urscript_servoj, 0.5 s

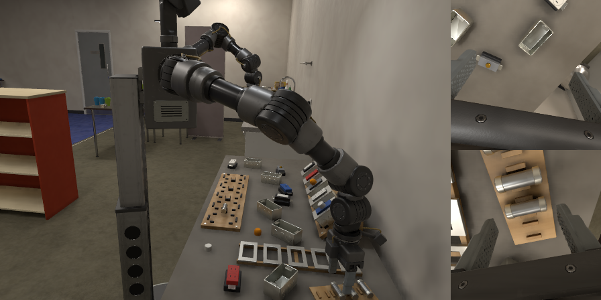R joints 76 57 -123 62 -46 12 -73, 464 -610 57, 0 0 -100, -8 -100 0, 70. L joints -51 142 28 108 -48 19 150, 501 386 318, 0 0 -100, 0 100 0, 110. Torso joints 929. Base. Camera 9 -1212 619, 20 94 -29, 98 -21 2
servoj([1.3251, 1.0018, -2.1512, 1.0848, -0.7955, 0.2122, -1.2819]) # right
rq_move(93) # right
servoj([-0.8851, 2.4734, 0.4809, 1.8813, -0.8398, 0.3257, 2.6124]) # left
rq_move(0) # left
set_torso([0.929])
set_base([0.000, 0.000, 0.0000])

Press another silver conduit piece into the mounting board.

servoj([1.2334, 0.9428, -2.1464, 0.9743, -0.7294, 0.2546, -1.2937]) # right
servoj([-0.8846, 2.4728, 0.4807, 1.8821, -0.8398, 0.3252, 2.6124]) # left
set_base([0.000, 0.000, 0.0005])
